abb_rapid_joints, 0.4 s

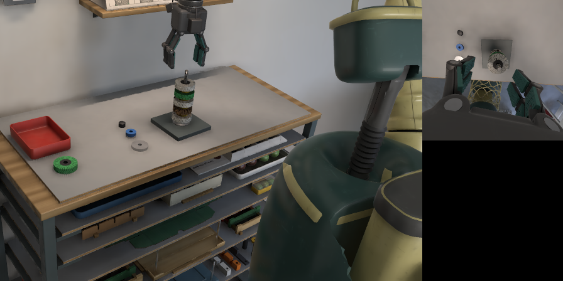R joints 149 10 50 92 -30 -75 52, 666 78 226, 0 1 -100, 0 -100 -1, 78. Torso joints 455. Camera -475 659 756, 73 -45 -52, -46 -88 12
MoveAbsJ [148.5,9.8,49.8,92.4,-30.4,-74.6,51.8], vmax, fine, tool0;
g_MoveTo 78.0;
Set_torso [455.4];

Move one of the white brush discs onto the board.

MoveAbsJ [147.0,10.5,48.1,95.4,-32.4,-70.9,52.2], vmax, fine, tool0;
